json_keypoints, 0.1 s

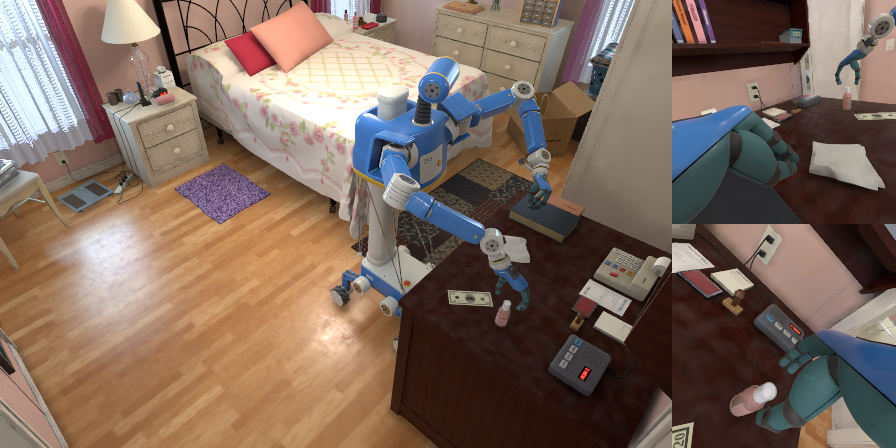R 710 -336 966, 0 0 -100, 100 -1 0, 66, tips 15 6 125, 21 87 126, 4 87 126. L 520 181 952, 0 -64 -77, -91 32 -27, 0, tips 13 -40 123, 22 -47 125, 4 -49 125. Base. Camera 1011 -1387 2121, -55 51 -66, 69 72 -2
{"right": {"points": [710.2, -336.4, 1086.0, 667.5, -336.0, 966.0, 753.3, -336.7, 966.1], "thumb": [15.1, 6.2, 124.6], "index": [21.2, 86.7, 125.5], "middle": [4.0, 87.3, 125.6]}, "left": {"points": [519.6, 258.7, 1043.9, 510.7, 184.6, 949.3, 528.8, 178.2, 954.8], "thumb": [12.9, -39.7, 123.2], "index": [21.7, -47.4, 124.6], "middle": [3.8, -49.4, 125.3]}, "base": [0.0, 0.0, 0.000]}

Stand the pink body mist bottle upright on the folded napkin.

{"right": {"points": [709.9, -336.3, 1068.6, 667.3, -335.9, 948.5, 753.1, -336.6, 948.6], "thumb": [15.2, 5.8, 124.6], "index": [21.2, 87.1, 125.8], "middle": [4.0, 86.7, 125.8]}, "left": {"points": [519.7, 258.5, 1043.9, 510.8, 184.5, 949.3, 528.9, 178.0, 954.7], "thumb": [14.0, -42.2, 122.5], "index": [22.1, -49.6, 124.7], "middle": [3.9, -49.4, 124.9]}}
